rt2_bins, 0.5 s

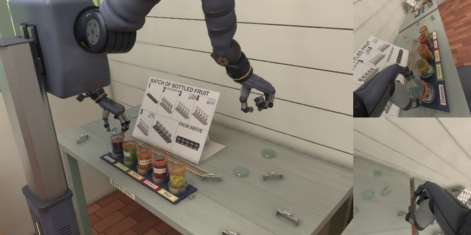R 372 -472 320, 0 0 -100, 91 -42 0, 6, tips 18 32 106, 18 62 108, 6 43 74, -10 40 66, -21 39 59. L 251 123 128, 0 0 -100, -50 87 0, 54, tips 15 -11 124, 24 -80 126, 6 -80 125, -11 -43 56, -22 -42 51. Base. Camera -391 -964 700, 62 68 -40, 72 -69 -6

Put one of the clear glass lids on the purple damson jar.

0 128 128 128 128 128 128 239 128 128 128 128 128 128 128 128 128 128 128 128 128 128 128 128 128 127 128 128 127 152 128 128 128 128 128 128 128 128 128 128 128 128 128 128 128 128 128 128
